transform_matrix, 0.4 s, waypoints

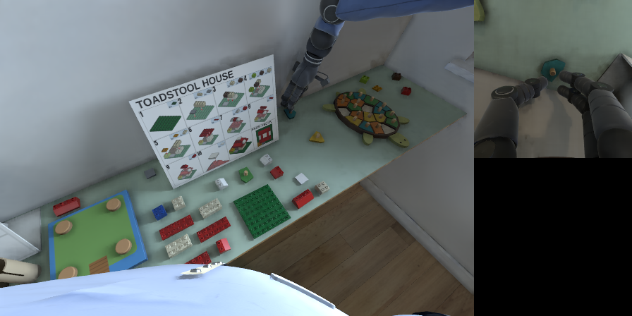R 822 -51 57, 0 16 -99, -88 47 7, 19, tips 0 -21 176, 15 20 178, -15 20 178. Base. Camera 128 12 613, 56 13 -82, 22 -97 0
matrix: -0.474 -0.881 0.000 0.822 -0.870 0.468 0.157 -0.051 -0.139 0.074 -0.988 0.057; gripper: 0.019; thumb: 0.000 -0.021 0.176; index: 0.015 0.020 0.178; middle: -0.015 0.020 0.178
base: 0.000 0.000 0.000

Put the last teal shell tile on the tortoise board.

matrix: -0.476 -0.879 -0.001 0.820 -0.869 0.470 0.156 -0.051 -0.137 0.075 -0.988 0.034; thumb: 0.000 -0.022 0.177; index: 0.015 0.021 0.178; middle: -0.015 0.019 0.178
